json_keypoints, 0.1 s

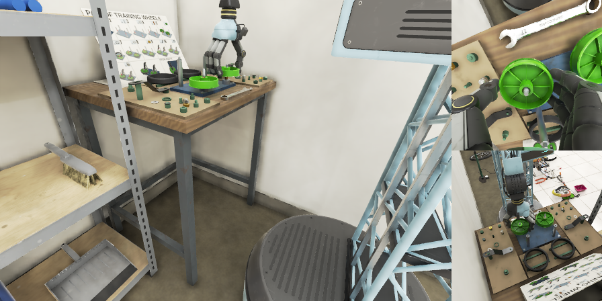R 593 -250 874, 0 0 -100, 43 91 0, 100, tips 0 -63 176, 30 52 178, 0 60 178, -30 53 179. Base. Camera 146 586 1012, 40 -78 -49, -88 -48 3
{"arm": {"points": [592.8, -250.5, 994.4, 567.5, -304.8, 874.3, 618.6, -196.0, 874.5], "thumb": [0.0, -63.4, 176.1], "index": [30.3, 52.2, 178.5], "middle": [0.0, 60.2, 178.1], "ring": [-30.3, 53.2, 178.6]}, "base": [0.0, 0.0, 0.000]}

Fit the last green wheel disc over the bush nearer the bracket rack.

{"arm": {"points": [592.8, -250.6, 987.2, 570.7, -298.3, 867.1, 615.5, -202.7, 867.3], "thumb": [0.0, -50.9, 176.3], "index": [30.3, 46.8, 178.3], "middle": [0.0, 48.3, 178.0], "ring": [-30.3, 47.2, 178.4]}}
